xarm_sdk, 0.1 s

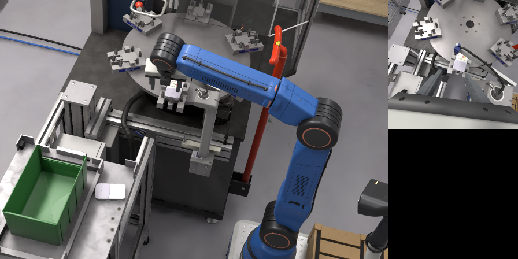R 776 -221 125, 6 -38 -92, -99 -15 0, 73. Camera 541 1076 1487, 6 -64 -76, -97 -21 10
arm.set_servo_cartesian([776.1, -221.2, 124.8, 179.9, -22.7, -81.1])
arm.set_gripper_position(485)

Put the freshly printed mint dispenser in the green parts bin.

arm.set_servo_cartesian([766.7, -230.3, 121.6, 179.8, -24.4, -86.6])
